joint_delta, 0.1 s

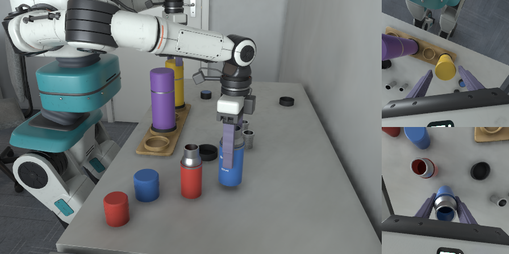R joints 103 39 -115 82 -77 75 51, 537 -254 86, 0 0 -100, 20 98 0, 60. L joints 99 59 -78 135 108 -101 -71, 299 213 202, 0 0 -100, -51 86 0, 84. Torso joints 303. Base. Camera 552 -970 501, -15 89 -43, 99 16 0

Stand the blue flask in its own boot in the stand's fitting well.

R528482499557509504500490 L530514523465539463477500 B500500500
